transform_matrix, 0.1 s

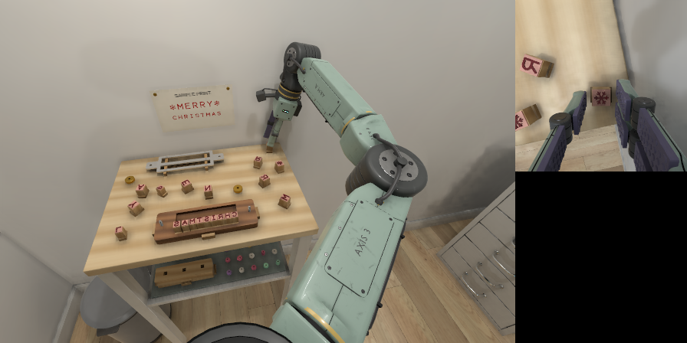R 829 -175 53, 7 26 -96, 98 -21 1, 31. Base. Camera 237 -16 476, 72 -14 -68, -19 -98 0
matrix: 0.199 0.977 0.069 0.829 0.942 -0.211 0.261 -0.175 0.269 0.013 -0.963 0.053; gripper: 0.031
base: 0.000 0.000 0.000

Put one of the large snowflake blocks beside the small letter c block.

matrix: 0.198 0.977 0.074 0.827 0.935 -0.211 0.285 -0.175 0.294 0.012 -0.956 0.050; gripper: 0.034
